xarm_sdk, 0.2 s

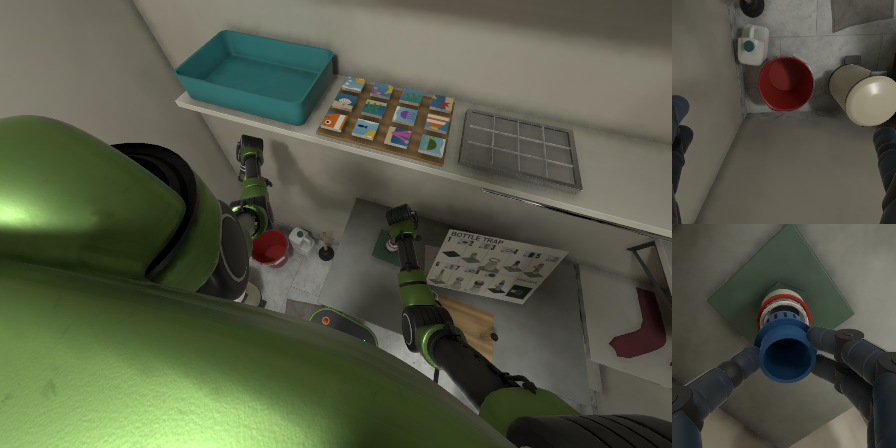R 563 -32 151, -3 1 -100, -86 51 3, 31, tips 0 -23 145, 12 24 146, -12 25 146. L 442 593 199, 0 0 -100, -100 0 0, 126, tips 0 75 145, 12 -74 147, -12 -74 147. Base. Camera 91 31 1029, 41 20 -89, 45 -89 0
right.set_servo_cartesian([562.8, -32.1, 150.9, 178.5, -0.4, -120.8])
right.set_gripper_position(206)
right.move_thumb(0.0, -23.3, 144.5)
right.move_index(11.5, 23.9, 145.9)
right.move_middle(-11.5, 24.8, 146.3)
left.set_servo_cartesian([441.7, 592.7, 198.9, 179.9, -0.1, -90.0])
left.set_gripper_position(850)
left.move_thumb(0.0, 75.2, 145.4)
left.move_index(11.5, -74.1, 146.5)
left.move_middle(-11.5, -74.1, 146.5)
base.move(0.0, 0.0, 0.0)

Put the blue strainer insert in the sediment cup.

right.set_servo_cartesian([563.1, -32.6, 148.1, 178.5, -0.4, -120.8])
right.set_gripper_position(105)
right.move_thumb(0.0, -13.9, 141.8)
right.move_index(11.5, 17.2, 144.1)
right.move_middle(-11.5, 15.0, 143.5)
left.set_servo_cartesian([442.1, 593.1, 198.6, 179.8, -0.1, -90.0])
base.move(0.1, 0.0, 0.0)
